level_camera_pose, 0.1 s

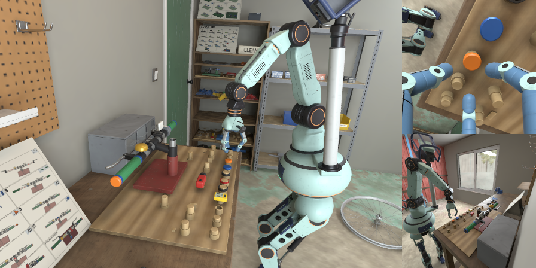R 153 433 1053, -1 100 0, -98 -1 20, 46, tips 0 -31 147, 27 16 147, -27 15 147. Base. Camera 1410, 2 34 94, 100 -5 0
R538608513499600500402499520046t500500500i500500500m500500500 B500500500

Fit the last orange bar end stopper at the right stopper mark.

R538614513499600500402499519046m499500500
